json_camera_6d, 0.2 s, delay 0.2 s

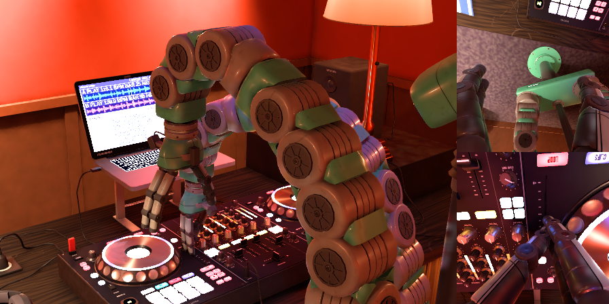R -83 232 1631, -2 94 34, -79 20 -58, 0, tips 0 21 143, 12 23 157, -12 23 157. L -86 108 1157, -2 94 34, 70 -23 67, 126, tips 0 75 145, 12 -74 147, -12 -74 147. Camera 888, 2 -94 -34
{"right": {"position": [-0.083, 0.232, 1.631], "rotation": [0.611, 0.279, -0.741, -0.791, 0.197, -0.579], "gripper": 0.000, "thumb": [0.000, 0.021, 0.143], "index": [0.012, 0.023, 0.157], "middle": [-0.012, 0.023, 0.157]}, "left": {"position": [-0.086, 0.108, 1.157], "rotation": [-0.710, -0.254, 0.657, 0.704, -0.234, 0.670], "gripper": 0.126, "thumb": [0.000, 0.075, 0.145], "index": [0.012, -0.074, 0.147], "middle": [-0.012, -0.074, 0.147]}}

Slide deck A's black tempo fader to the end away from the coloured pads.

{"right": {"position": [-0.100, 0.197, 1.622], "rotation": [0.611, 0.284, -0.739, -0.791, 0.196, -0.579], "gripper": 0.000, "thumb": [0.000, 0.038, 0.132], "index": [0.012, 0.010, 0.155], "middle": [-0.012, 0.010, 0.155]}, "left": {"position": [-0.086, 0.107, 1.157], "rotation": [-0.710, -0.255, 0.657, 0.704, -0.233, 0.670], "gripper": 0.126, "thumb": [0.000, 0.075, 0.145], "index": [0.012, -0.074, 0.147], "middle": [-0.012, -0.074, 0.147]}}
